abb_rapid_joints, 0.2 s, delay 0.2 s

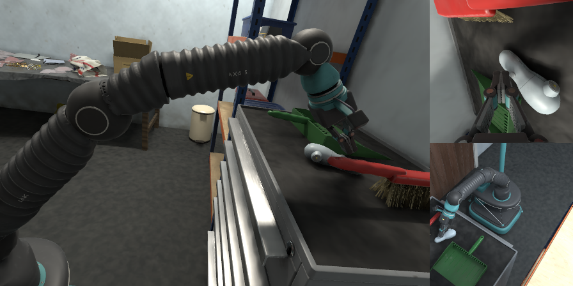R joints 84 34 40 -3 65 -85, 132 -774 908, 2 -67 -74, -2 74 -67, 0. Torso joints 150. Camera -302 -431 1085, 90 -10 -43, -4 -99 15
MoveAbsJ [83.9,33.8,39.7,-3.0,64.5,-85.4], vmax, fine, tool0;
g_MoveTo 0.0;
Set_torso [150.3];

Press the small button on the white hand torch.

MoveAbsJ [83.8,32.4,43.5,-3.1,62.2,-85.2], vmax, fine, tool0;
